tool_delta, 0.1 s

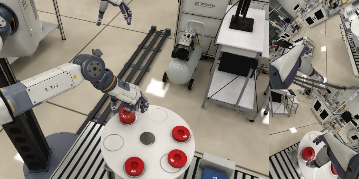R -22 597 533, 0 100 0, 100 0 9, 76, tips 15 1 124, 24 92 125, 6 92 125, -10 40 66, -22 39 60. L -83 457 860, 0 100 0, -100 0 -9, 96, tips 15 12 123, 21 -106 124, 4 -106 125, -13 -107 122, -28 -104 102. Base. Camera 1746, 0 69 72, 100 0 0

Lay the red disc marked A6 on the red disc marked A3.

R494510484500500500501t500499500i500500500m500500500r500500500l501500500 L500500500 B500500500
